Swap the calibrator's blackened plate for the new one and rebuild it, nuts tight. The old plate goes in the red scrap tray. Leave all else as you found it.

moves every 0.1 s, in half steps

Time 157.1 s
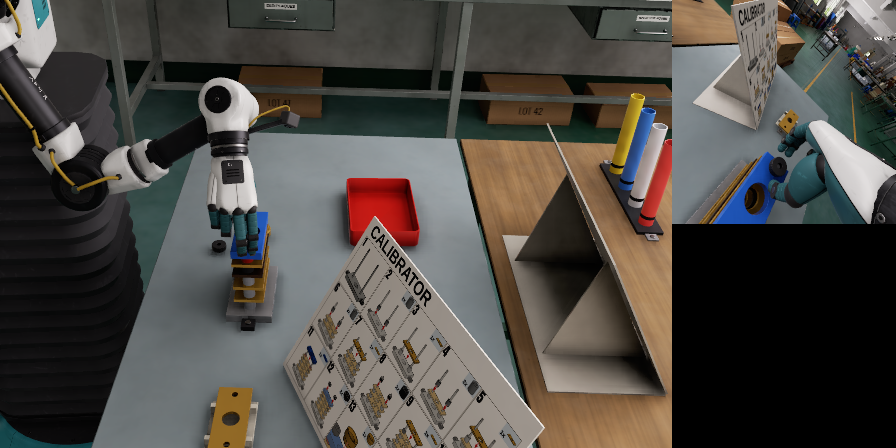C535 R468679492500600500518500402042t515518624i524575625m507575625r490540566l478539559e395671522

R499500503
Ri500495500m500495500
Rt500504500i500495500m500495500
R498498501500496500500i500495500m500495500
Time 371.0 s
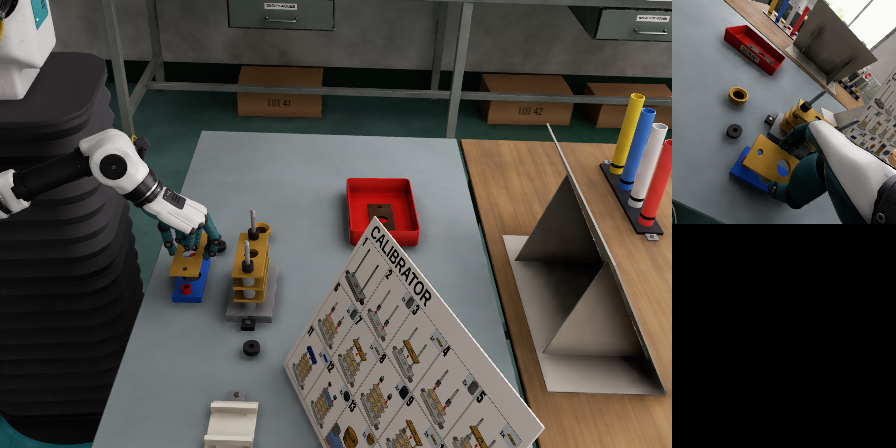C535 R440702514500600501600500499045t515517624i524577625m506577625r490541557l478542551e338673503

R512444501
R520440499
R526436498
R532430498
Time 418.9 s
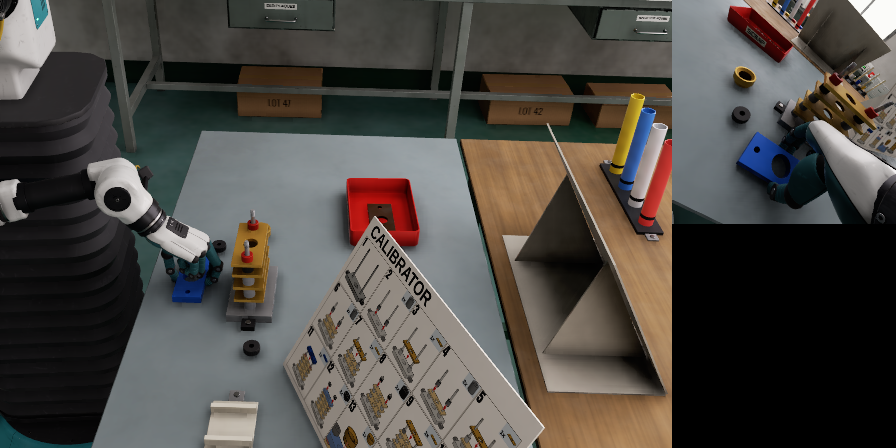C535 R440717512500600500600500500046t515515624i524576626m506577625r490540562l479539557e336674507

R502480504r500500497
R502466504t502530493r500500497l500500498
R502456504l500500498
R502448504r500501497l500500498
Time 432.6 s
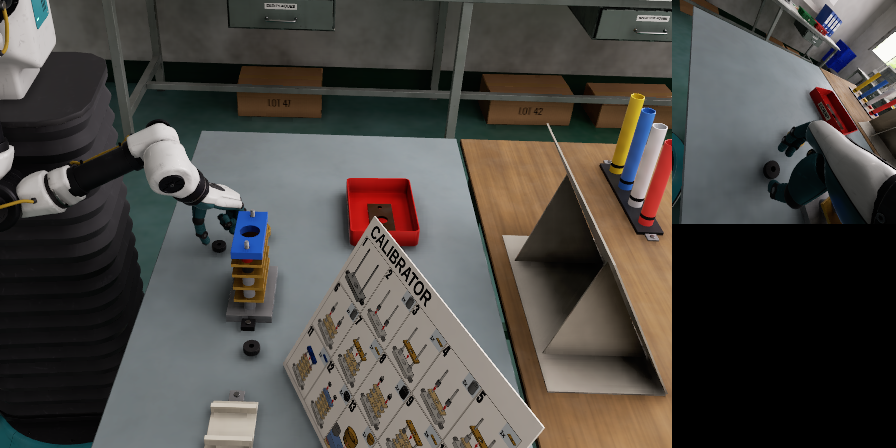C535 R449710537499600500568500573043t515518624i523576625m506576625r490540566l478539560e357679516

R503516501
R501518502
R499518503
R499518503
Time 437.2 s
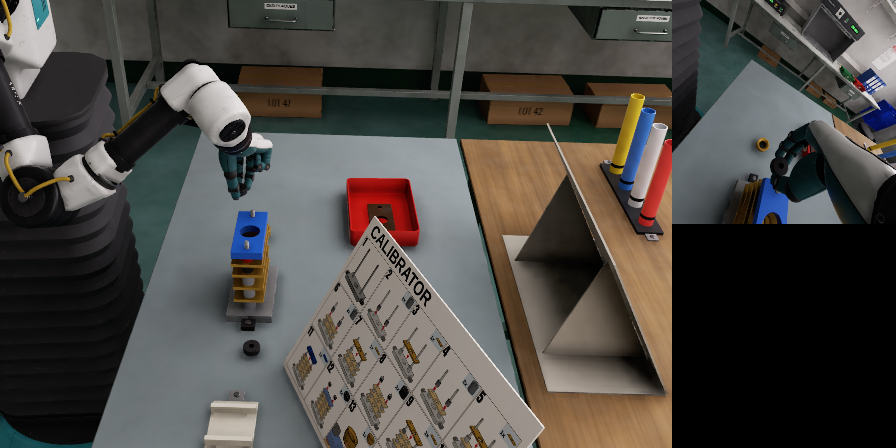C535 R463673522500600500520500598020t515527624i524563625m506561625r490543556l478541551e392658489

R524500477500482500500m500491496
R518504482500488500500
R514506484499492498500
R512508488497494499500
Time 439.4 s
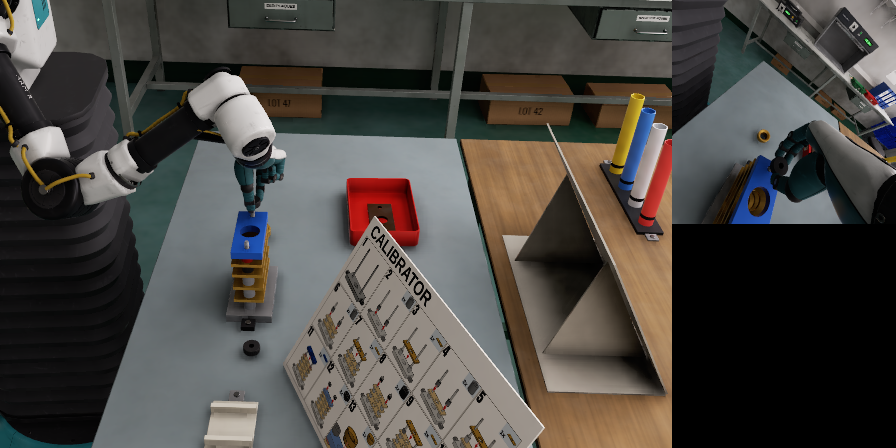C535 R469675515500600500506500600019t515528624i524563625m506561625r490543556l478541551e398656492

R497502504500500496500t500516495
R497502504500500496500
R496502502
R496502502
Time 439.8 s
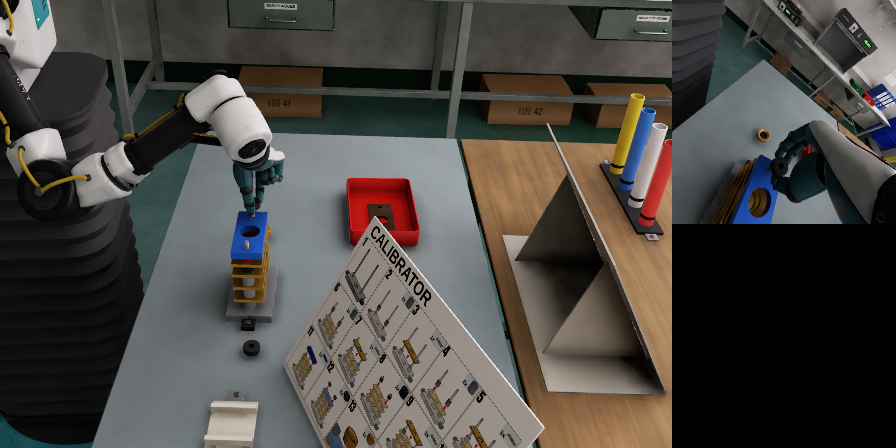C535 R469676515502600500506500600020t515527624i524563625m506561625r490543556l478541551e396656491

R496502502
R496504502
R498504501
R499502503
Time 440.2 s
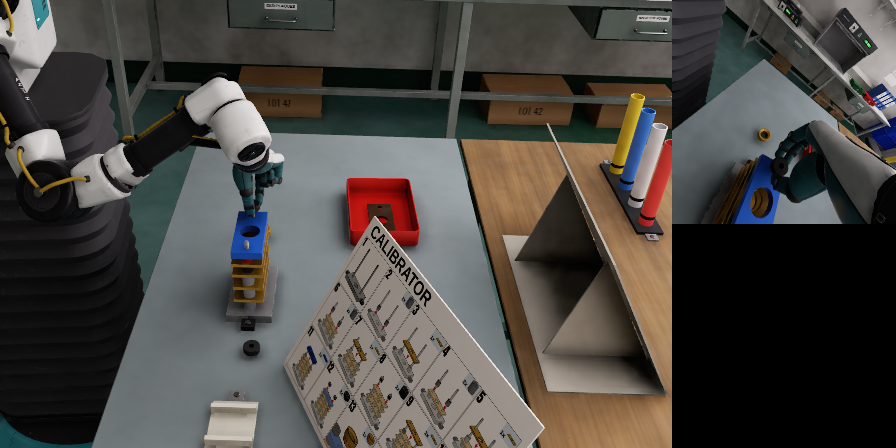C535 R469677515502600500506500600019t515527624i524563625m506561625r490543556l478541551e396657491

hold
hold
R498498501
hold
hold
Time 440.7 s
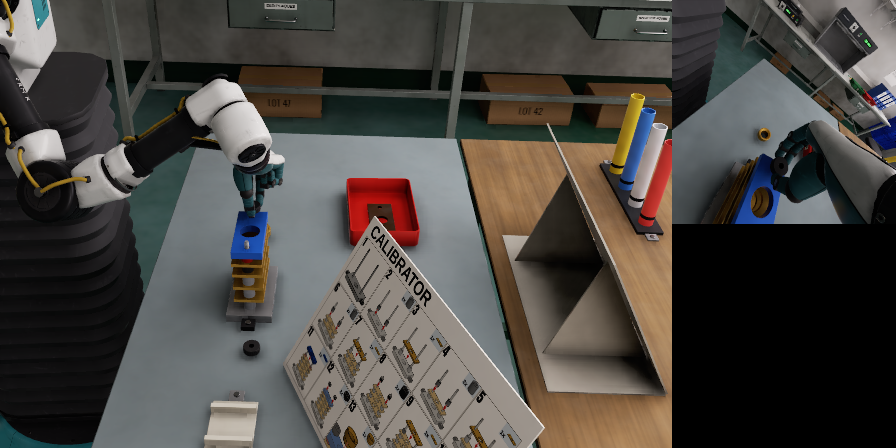C535 R469678515502600500506500600019t515527624i524563625m506561625r490543556l478541551e396657491

hold
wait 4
R496498502
hold
R497500504
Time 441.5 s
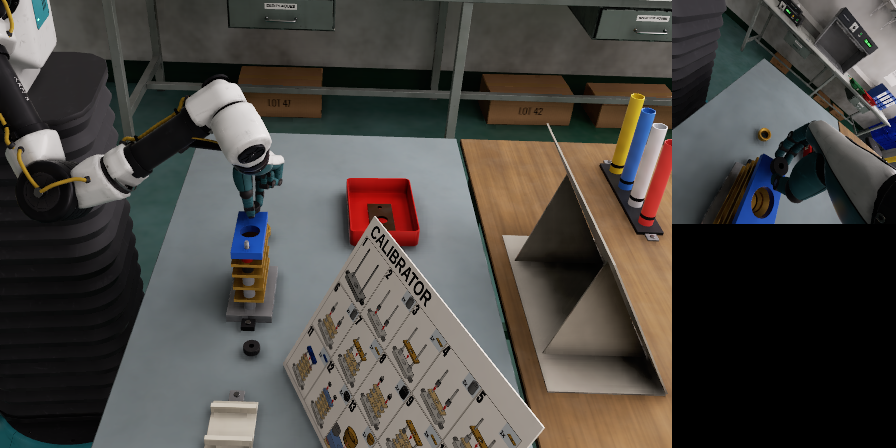C535 R469678515502600500506500600019t515527624i524563625m506561625r490543556l478541551e396657491

R499502503
hold
R497500504
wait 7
Rt502517496m500490496
Rt502519494m500489495
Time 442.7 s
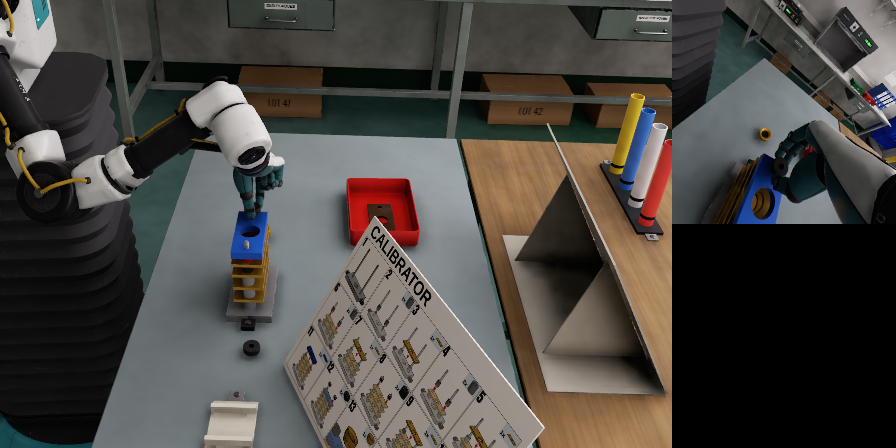C535 R469679516502600500506500600020t515527624i524562625m506561625r490543556l478541551e396657492

R498498501499504498500t503522493i498491497m499488494
R496498502500510500500t503523493
R496498502500518500500
R498498501500528500500
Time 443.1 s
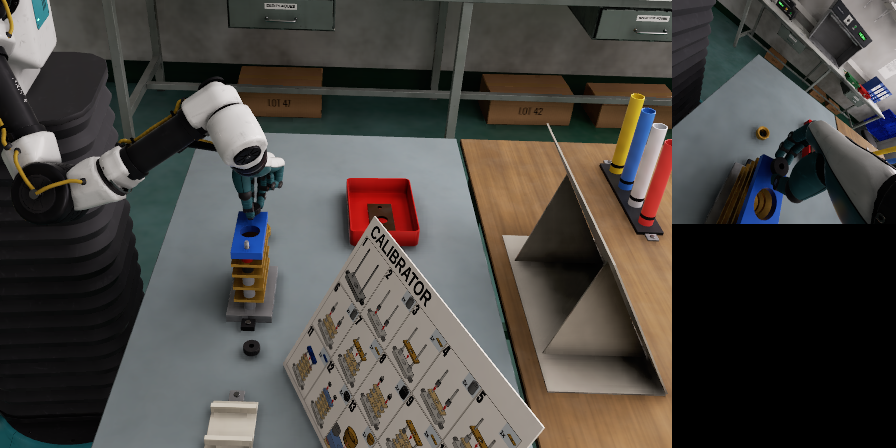C535 R469679516502600500514500599019t515527624i523562625m505561625r490543556l478541551e394658491

R498498501500534500500
R498498501500540500500
R499500503500542500500
R501498502500542500500
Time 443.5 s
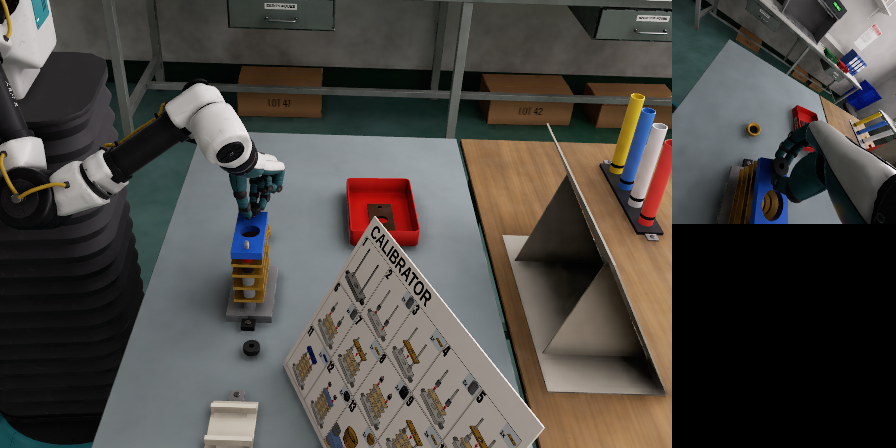C535 R469679515502600499540500592019t515527624i523562625m505561625r490543556l478541551e388659487

R500498500500542500500
R498498501500542500500
R499500503500542500500
R499500503500542500500
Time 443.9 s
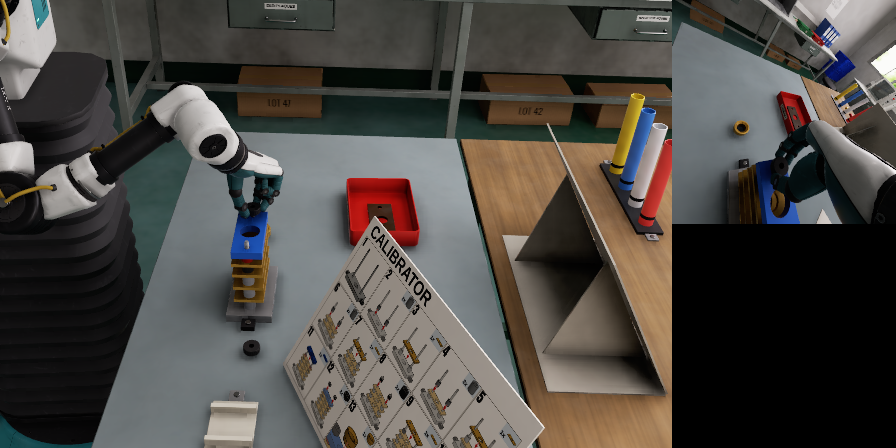C535 R469679515502600499564500577019t515527624i523562625m505561625r490543556l478541551e383660486

R499498503500540500500
R499498503500540500500
R499498503500542500500
R498500501500542500500
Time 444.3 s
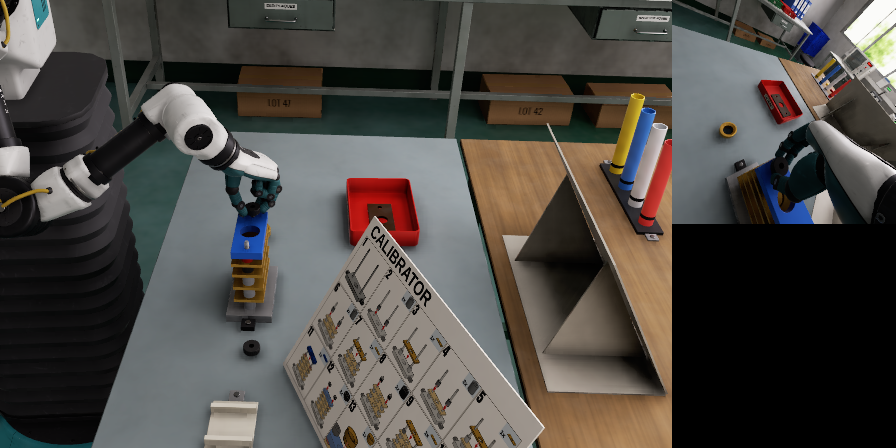C535 R469679515501600499583499556019t515528624i523562625m505561625r490543556l478541551e379664489

R498498501498542501500t501522493i499490497
R499498503498542501500
R499498503498542501500
R499498503500540500500
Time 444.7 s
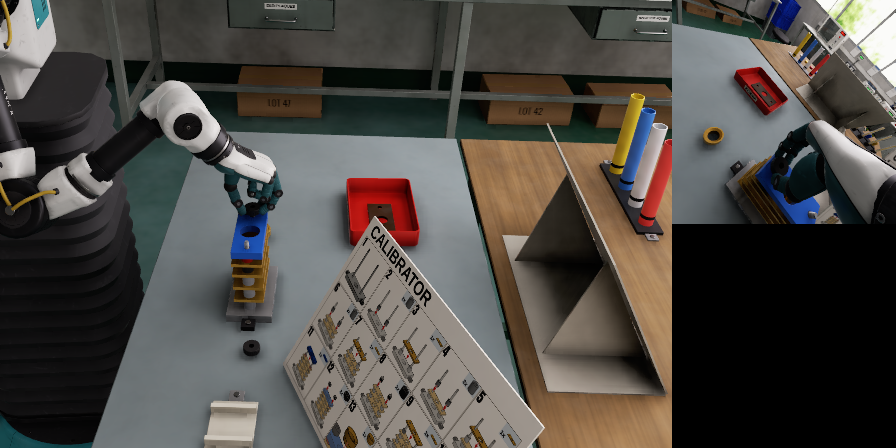C535 R469679515501600499595500531019t514528624i524562625m505561625r490543556l478541551e378669497

R498498501500540500500
R498498501500540500500
R498498501498542501500
R498498501498542501500
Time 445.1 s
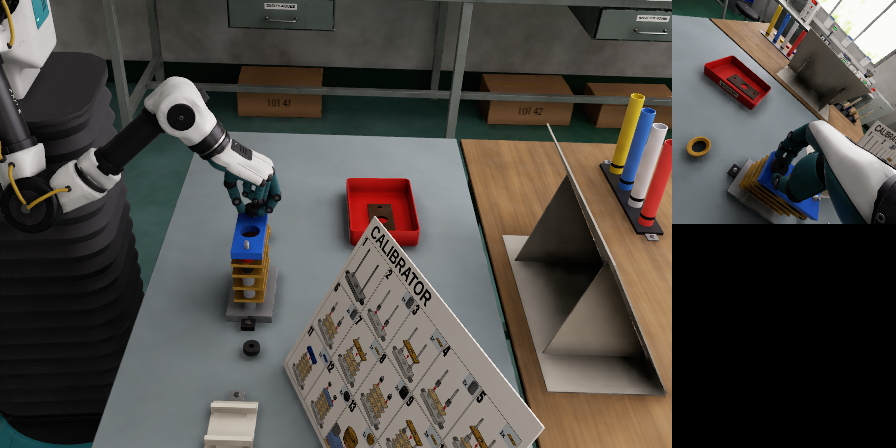C535 R469679515500600499600500504019t514528624i524562625m505561625r490543556l478541551e378674508

R498498501500542500500
R498498501500542500500
R498498501500542500500
R498498501498542501500
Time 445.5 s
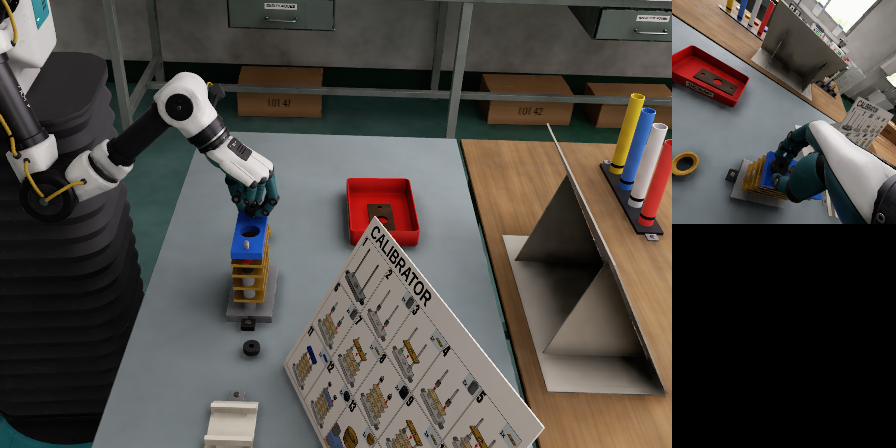C535 R469679515500600500598500479019t514528624i524562625m505561625r490543556l478541551e380676521

R499498503498540501500
R499498503498540501500
R498498501500540500500
R498498501500542500500
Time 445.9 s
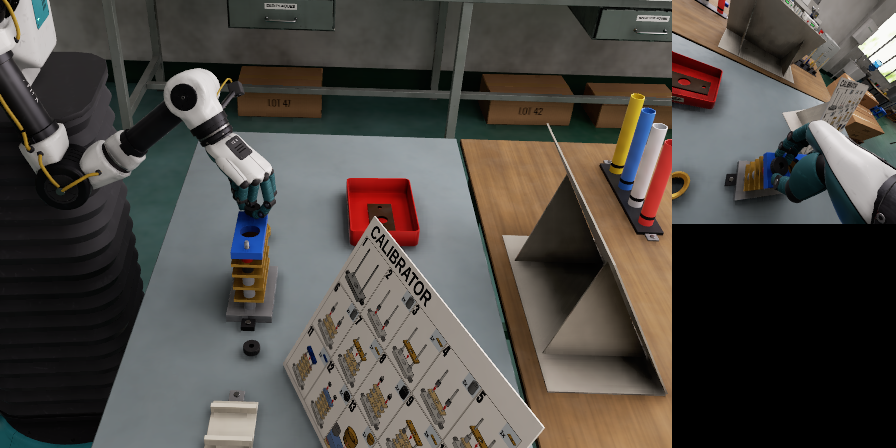C535 R469679515500600500587500450019t514528624i524562625m505561625r490543556l478541551e383676532

R498498501500542500500
R498498501500542500500
R498498501500540500500
R498498501500540500500
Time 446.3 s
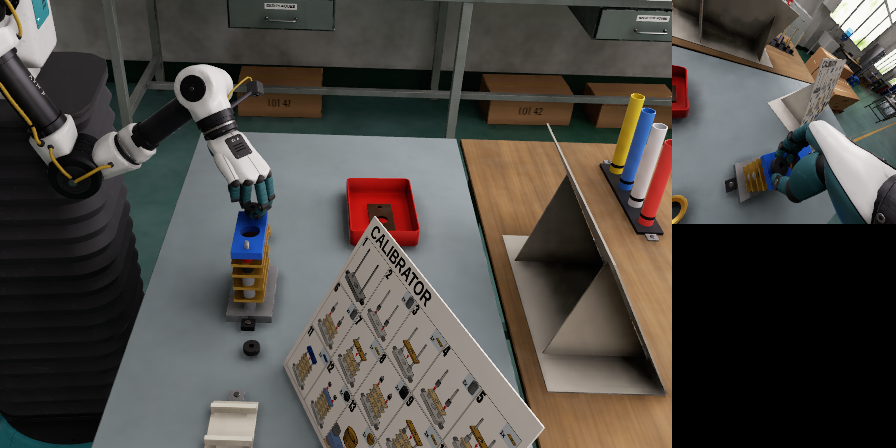C535 R469679515500600500569500428019t514528624i524562625m505561625r490543556l478541551e386675539

R498498501498542501500t503522493i497489496
R498498501498542501500
R498498501499542498500
R498498501499540498500t502520494i499491497m501490496
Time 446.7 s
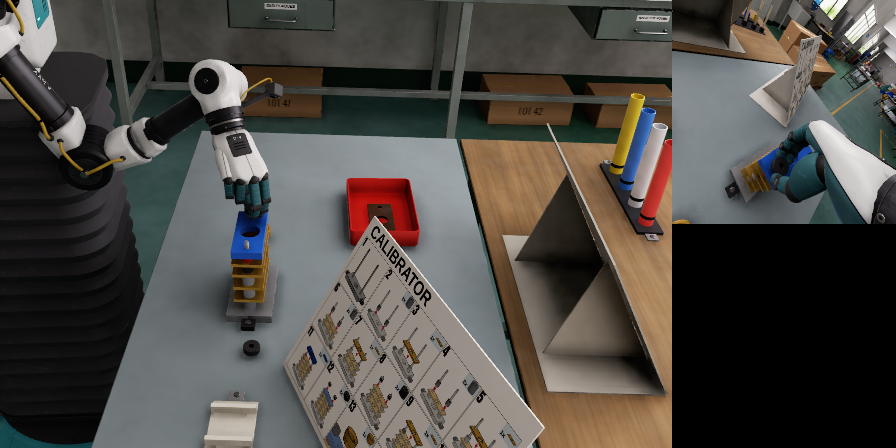C535 R469679515500600500546500411019t515527624i523562625m505560624r490543556l478541551e390673544

R498498501500540500500t501515496i499493498m501492497
R498498501500542500500t501518495i499492498
R498498501500538500500t502521494i498491497m499490496
R499498503500534500500t502522493
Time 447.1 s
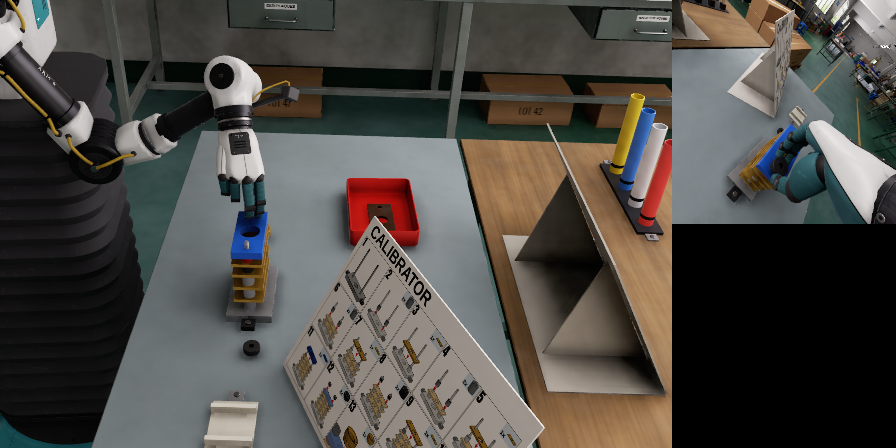C535 R469679515500600500522500402019t515527624i523562625m506561625r490543556l478541551e394671546

R499498503500526500500t502523492i498490496m500489495
R498498501500516500500
R498498501500508500500t503523493
hold
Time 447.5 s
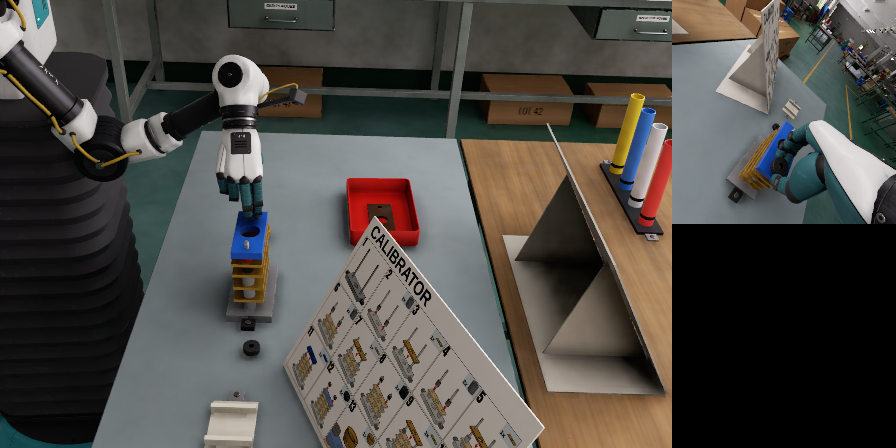C535 R469679515500600500511500401019t514527624i523562625m507561625r490543556l478541551e396670546

hold
R499498503500492500500t503519495i499493498m499491497
R501498502500482500500t501507498i500497499m500497499
R501498502500466500500t500499500i500501500m500501500
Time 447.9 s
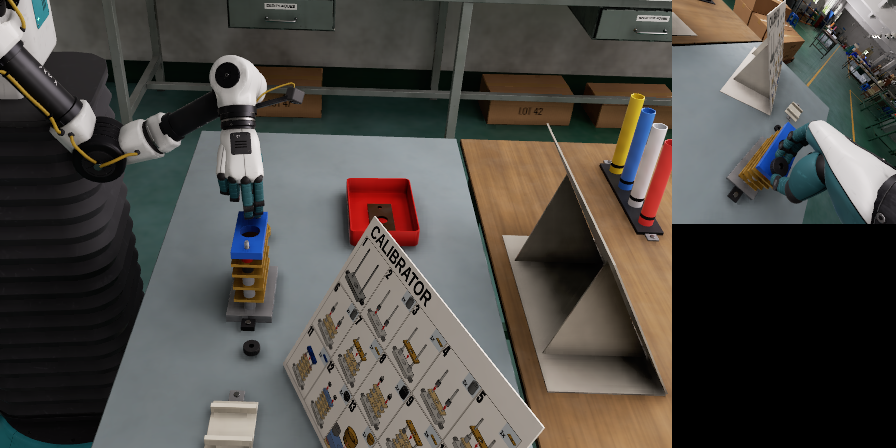C535 R469679515500600500519500402020t515526624i524562625m507561625r490543556l478541551e396670546

R501498502500452500500t499497500i500503500m500503500
R499498503500438500500t500496500i499505500m500505500
R498498501499432498500t500490500i500512500m500514500r500498503l501498502
R496496502499428498500t500492500i500510500m500514500r500498506l500498505
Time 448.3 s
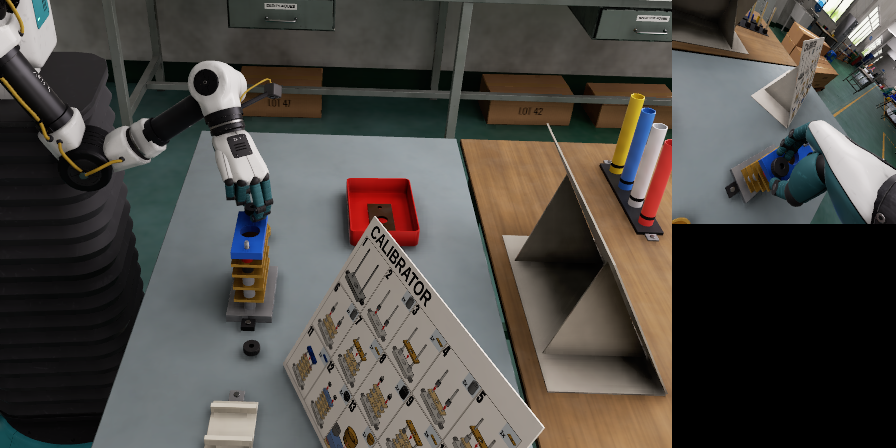C535 R469679515500600500557500418037t515519624i523571625m507571625r490541558l479540552e389674543

R496496502499426498500t500497500m500508500r500498506l500498505
R496496502500428500500r500500503
R498496501500426500500r500500502
R498496501502428499500r500500502l501500502
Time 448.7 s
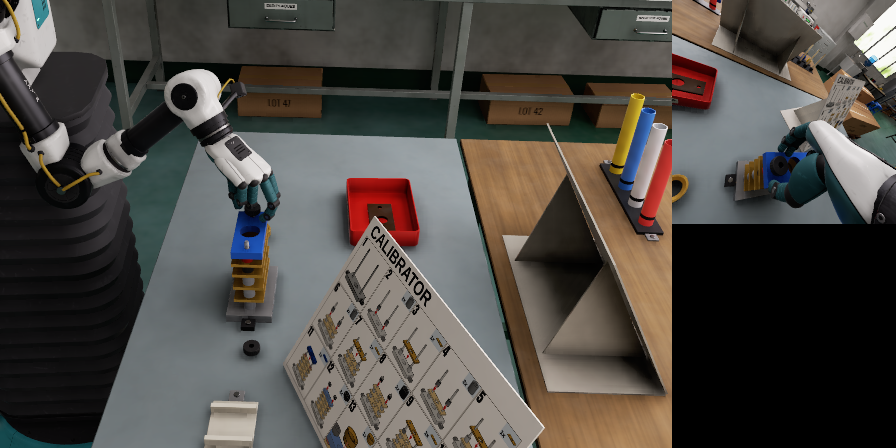C535 R469679515500600500589500455042t515518624i523575625m507576625r490540563l478539556e383677533

R499496503502426499500m499499500
R497496504502428499500r500500502
R497496504500426500500r500500502l500500502
R497498504500426500500r500500502
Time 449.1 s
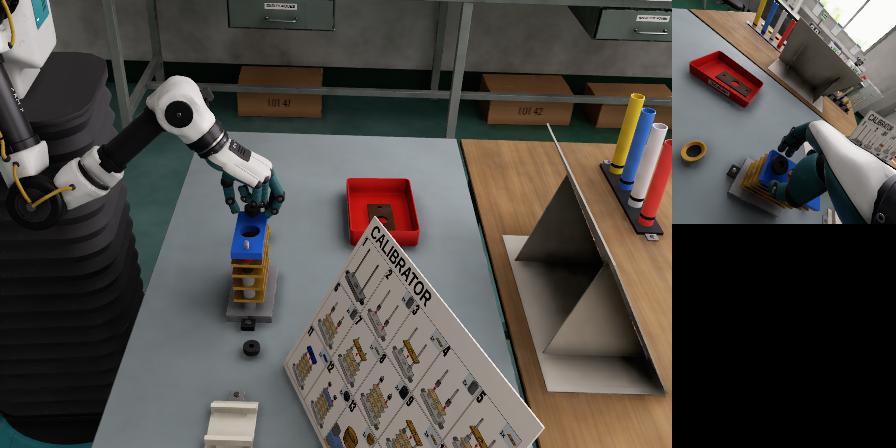C535 R469679515500600499600500503042t515518624i523575625m506575625r490540565l479539559e379675512

R499496503502426499500
R498498501503428501500
R500498500503428501500
R500498500503428501500
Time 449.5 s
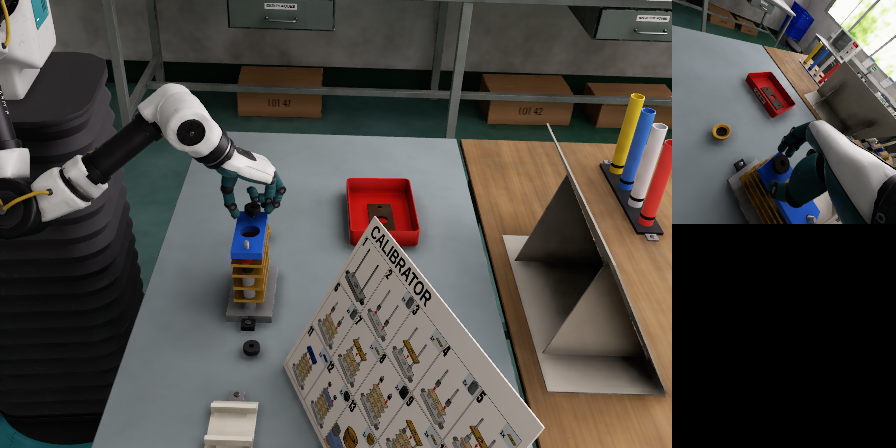C535 R469679515500600500586500551042t515518624i523575625m506575625r490540566l479539560e377666492

R501494502502426499500
R501496502500426500500
R503496501500426500500
R500496500501428502500
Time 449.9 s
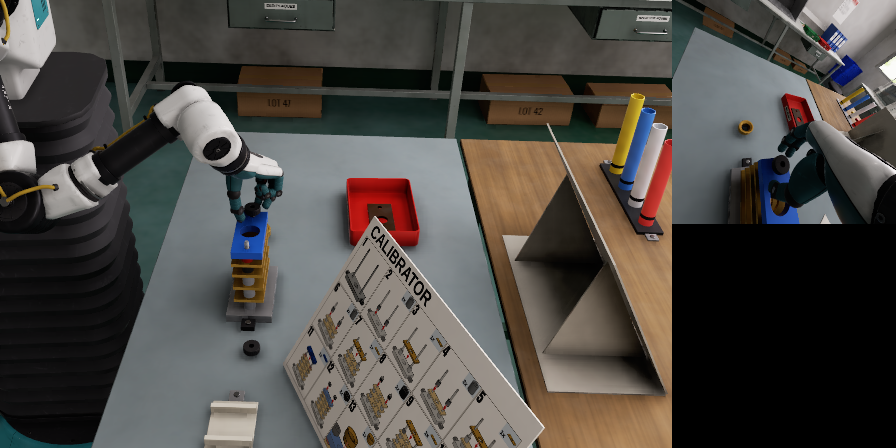C535 R469679515500600500552500586042t515518624i523575625m506575625r490540566l479539560e384659486

R500496500503428501500
R499496503502432499500
R499496503500442500500
R499496503500458500500
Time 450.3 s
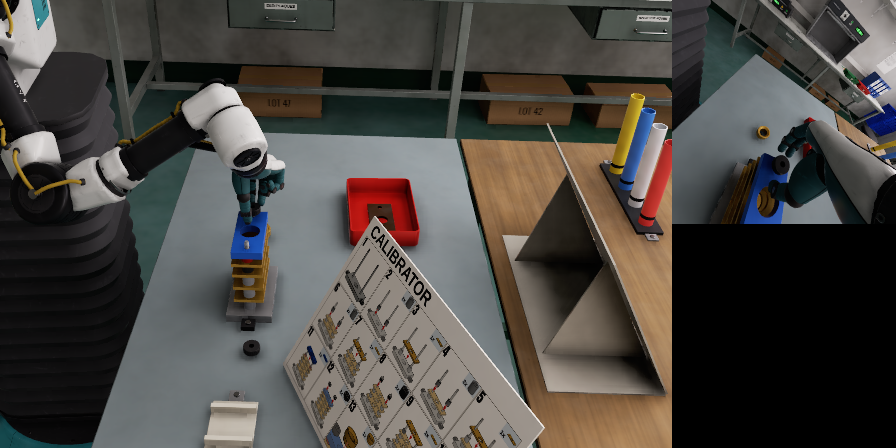C535 R469679515500600500512500599042t515518624i523575625m506575625r490540566l479539560e394657490

R499496503500472500500
hold
hold
hold
Rt500505500i500496500m500495500
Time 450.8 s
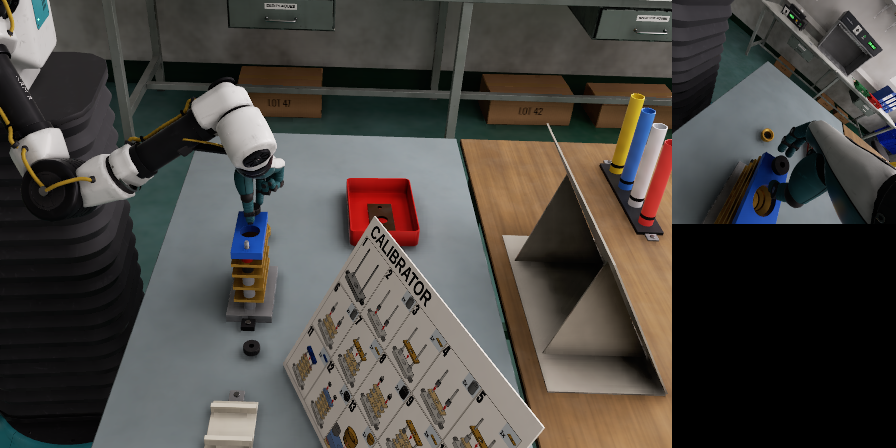C535 R469679515500600501503499600042t515518624i523575625m506575625r490540566l479539560e397657493

R497494504
Rt500505500m500495500
Rt500504500i500496500m500495500
R498496501500504500500t500504500m500495500
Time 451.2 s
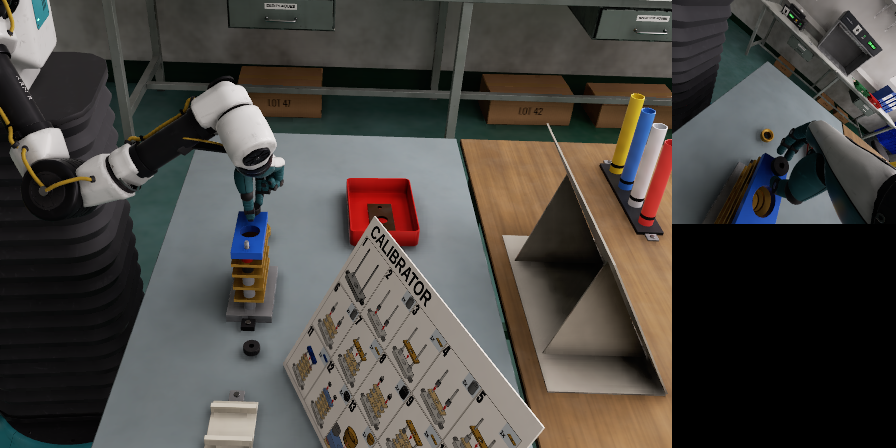C535 R469679515500600501503499600030t515524624i523569625m506568625r490540566l479539560e397657493

R498498501500510500500t500504500i500496500m500495500
R498498501500520500500t500504500i500496500m500495500
R498498501498528501500t500504500m501500500
R498496501500536500500t500499500i500496501
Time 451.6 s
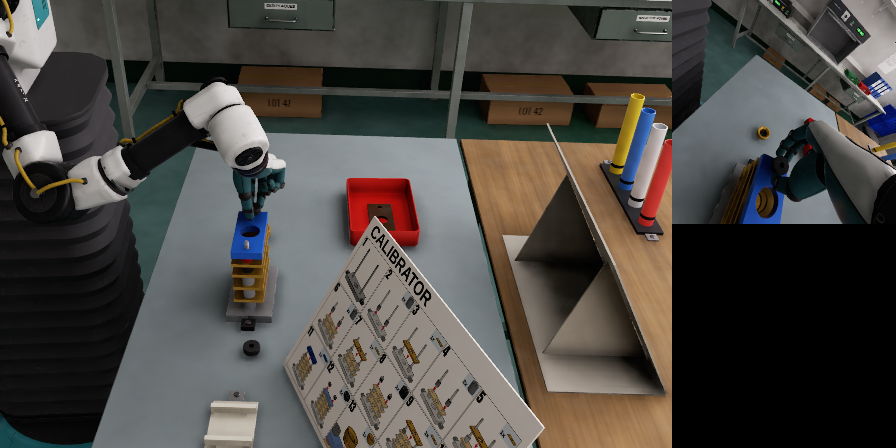C535 R469679515499600500518500598023t515527625i524566625m506566626r490540566l479539560e395657491

R498496501500540500500t501505499i500499500m500496499
R498498501499542498500t502515496i499495498m499490497r500500498l500501498
R499498503499542498500t503524492i498490496m499487495r500500497l501500497
R499498503500542500500t502519494i499492497m500490496l501500497
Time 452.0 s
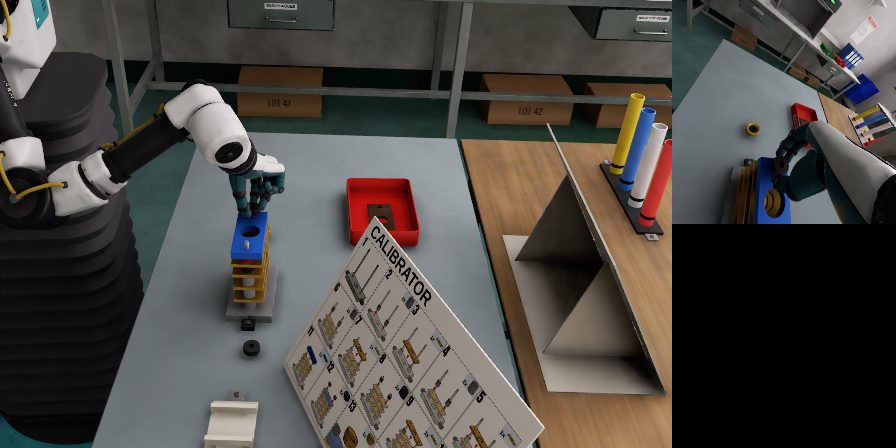C535 R469679515500600500544500590019t515530624i523565625m506564625r490540564l479539557e388658487

R499496503500542500500i499491498m500489496r500500497l501500497
R499496503500542500500r500500497
R497496504500542500500l500500498
R497496504500542500500r500500497l500500498
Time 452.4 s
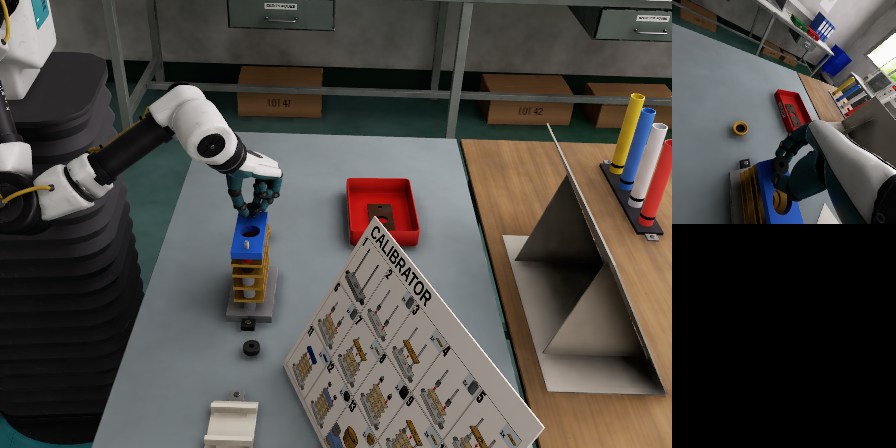C535 R469679515500600501568500573019t515530624i524564625m507564626r490540561l479539555e382660485

R499496503500540500500
R499496503499542498500r500501497l500501498
R499496503499542498500l500501498
R499496503498542501500r500501498
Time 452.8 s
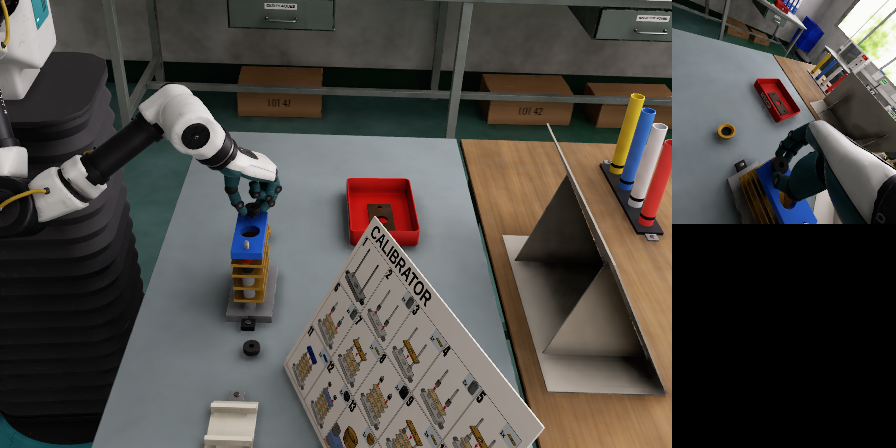C535 R469679515500600501586499552019t515530624i524564625m507564626r490541558l479540552e378664488

R499496503498540501500r500501498l500501499
R499496503500542500500
R499496503500542500500
R499496503500542500500t502520493m499489495r499502499l500501499
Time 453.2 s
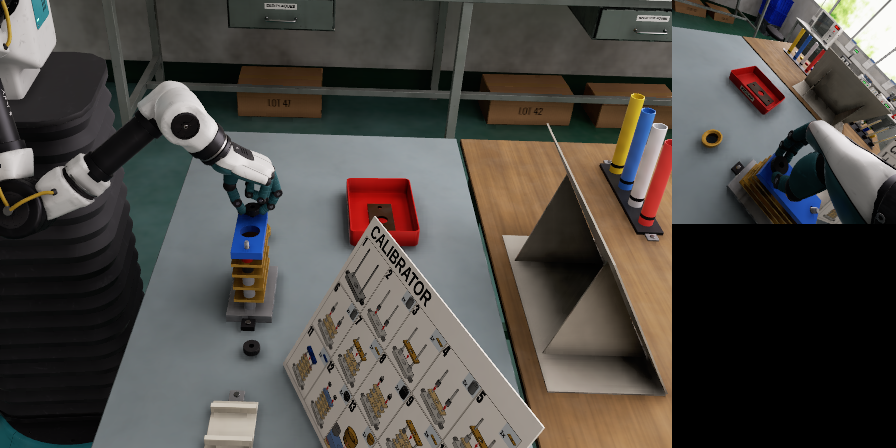C535 R469679515500600501597500526019t515530624i524564625m506564626r490542556l479541551e377669497

R499496503498542501500t502523492i498490497m499487495
R501498502498542501500t501519494i498492497m499489495
R501498502498542501500
R501498502498540501500t502520493
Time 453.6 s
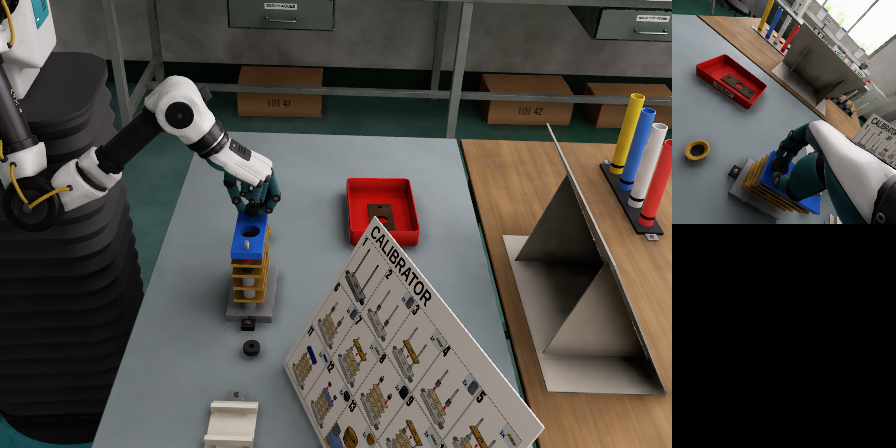C535 R469679515500600501600500497019t515529624i523564625m505563625r490543556l478542550e378674510

R498498501498540501500t502523492i499490497m500488495
R500498500498542501500t501519494i499492498m500490496
R500498500498542501500t502522492i499491497m500489495
R501496502497542499500t501519494i499492498m500490496
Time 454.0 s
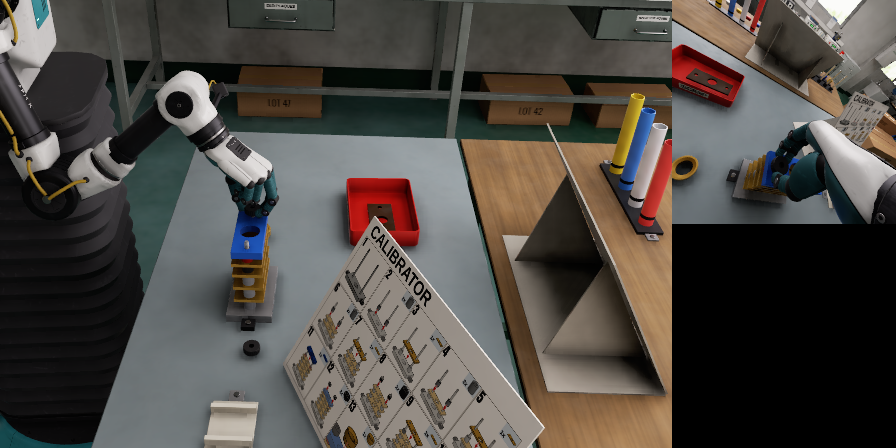C535 R469679515500600501595500470019t515529624i524564625m506563625r490543556l478542550e381676523

R501496502499542498500t501522492i498491497m500489495
R500498500500542500500t502525491i498490497m500488495
R500498500500542500500t503528489i498489496m500487494
R500496500498542501500
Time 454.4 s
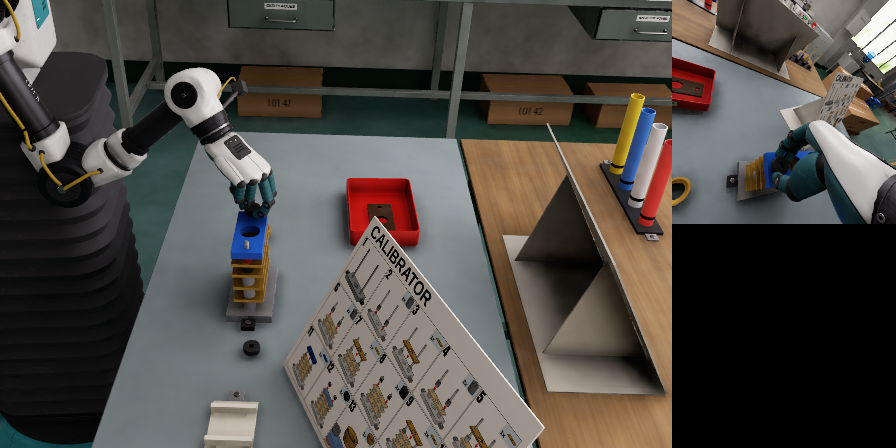C535 R469679515500600501583500444019t514529624i524563625m507563625r490543556l478542550e383676534

R500496500498540501500
R501496502498542501500
R501496502500542500500
R501498502500542500500
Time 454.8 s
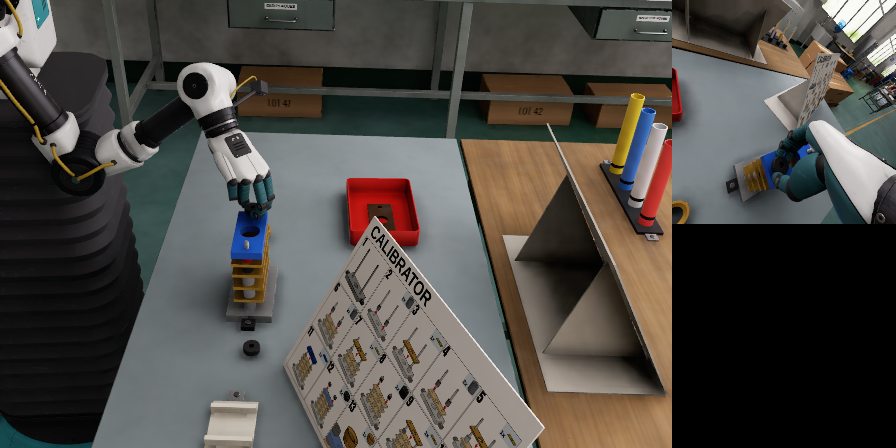C535 R469679515500600501564500423019t514530624i524563625m507564625r490543556l478542550e387675541

R500498500500542500500
R500498500498542501500
R500498500498542501500
R500498500500540500500
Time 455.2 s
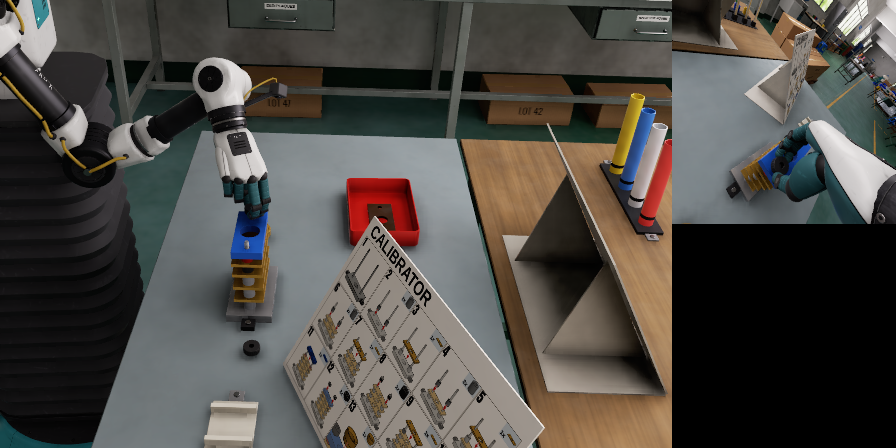C535 R469679515500600500540500408019t514529624i524563625m507563625r490543556l478542550e391673545

R500498500500540500500
R498498501500538500500
R498498501500534500500
R498498501500526500500
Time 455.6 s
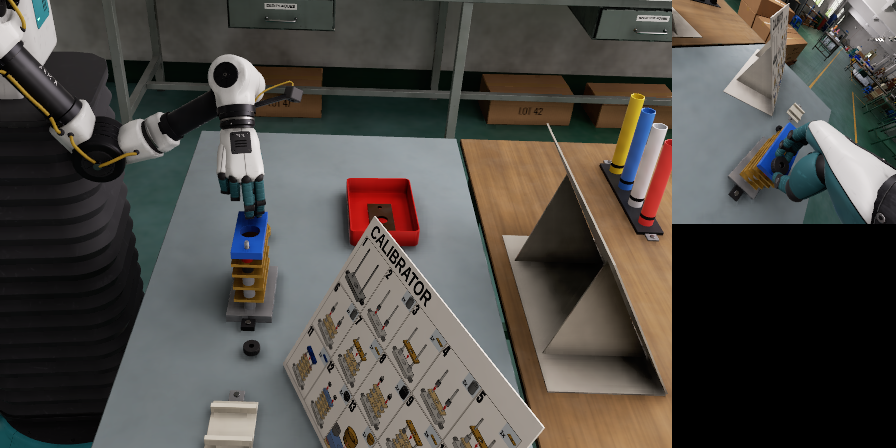C535 R469679515500600500517500401019t513530624i524563625m507564625r490543556l478542550e395670546

R498496501500518500500t505527489i498490497m499486494
hold
Rt505524492i498491498m499487495
Rt504521493i498493498m499489495
